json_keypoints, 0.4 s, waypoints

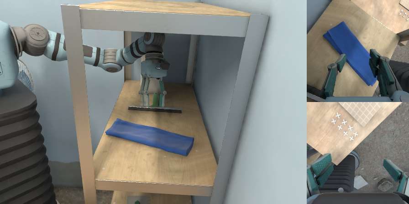R 553 -212 245, 0 0 -100, 0 -100 0, 120. L 419 461 295, 32 -26 -91, -25 -95 18, 60. Camera 944 -50 647, -65 63 -43, 68 73 4
{"right": {"points": [552.8, -211.8, 365.2, 552.6, -141.9, 245.1, 552.7, -281.9, 245.2]}, "left": {"points": [381.3, 491.6, 404.4, 409.6, 422.8, 302.2, 429.3, 498.7, 287.6]}}

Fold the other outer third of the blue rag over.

{"done": true}
